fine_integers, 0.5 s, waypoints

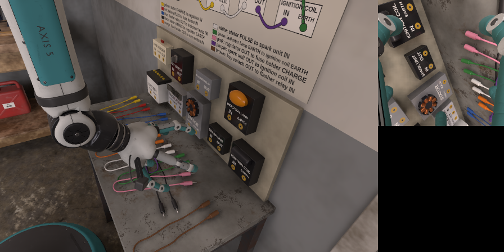R 432 -372 143, 74 -20 -64, 5 97 -24, 139, tips 0 -78 147, 74 -24 147, 46 63 147, -46 63 147, -74 -24 147. Base. Camera 145 -693 553, 59 55 -59, 71 -70 5
43225,-37190,14295,-618,22888,-3013,13916,0,-7770,14693,7380,-2412,14702,4565,6266,14702,-4561,6267,14703,-7379,-2414,14702,0,0,0

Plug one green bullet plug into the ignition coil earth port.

46317,-32584,10252,-617,22873,-3036,10730,0,-6453,14701,5769,-1825,14697,3553,4866,14697,-3600,4867,14698,-5768,-1826,14697,0,0,0
